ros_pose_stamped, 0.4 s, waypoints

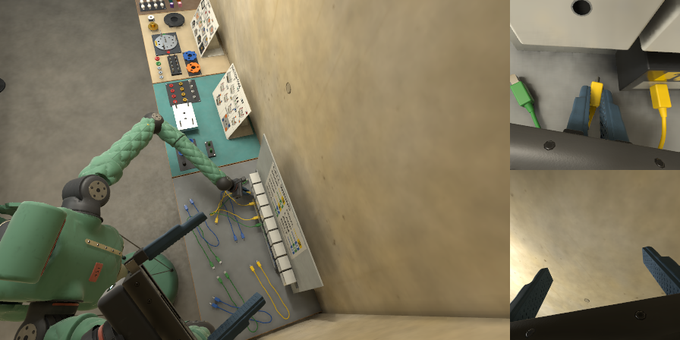R 635 -122 2121, 77 64 0, 59 -72 -36, 110. L 752 476 883, 68 5 -73, 8 -100 1, 13. Base. Camera 636 -172 2463, 9 45 -89, 100 -1 10
right_pose: {position: {x: 0.6352, y: -0.1217, z: 2.1207}, orientation: {x: -0.698, y: -0.113, z: -0.610, w: 0.358}}
right_gripper: {position: 0.1100}
left_pose: {position: {x: 0.7518, y: 0.4763, z: 0.8827}, orientation: {x: -0.930, y: -0.039, z: -0.366, w: 0.011}}
left_gripper: {position: 0.0127}
base: {forward: 0.0000, left: 0.0000, turn_left: 0.000}

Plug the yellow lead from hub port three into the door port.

right_pose: {position: {x: 0.6339, y: -0.1222, z: 2.1211}, orientation: {x: -0.698, y: -0.113, z: -0.610, w: 0.358}}
left_pose: {position: {x: 0.7028, y: 0.4722, z: 0.9542}, orientation: {x: -0.928, y: -0.072, z: -0.365, w: 0.028}}
left_gripper: {position: 0.0000}
